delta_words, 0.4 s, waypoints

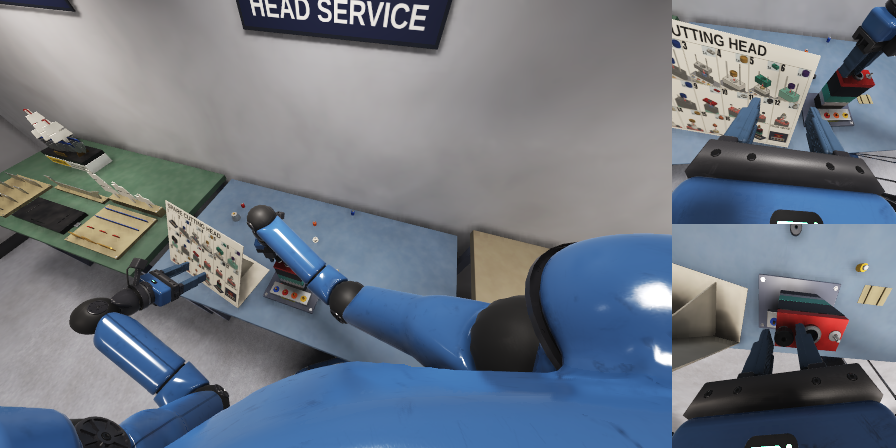R -203 707 377, 0 100 0, 100 0 -3, 33. L -441 644 292, 39 57 72, 88 0 -48, 64. Base. Camera 1704, 0 80 60, 100 0 0

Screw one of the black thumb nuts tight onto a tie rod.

R down 1 ccw 22 close 33 L right 0 B500500500
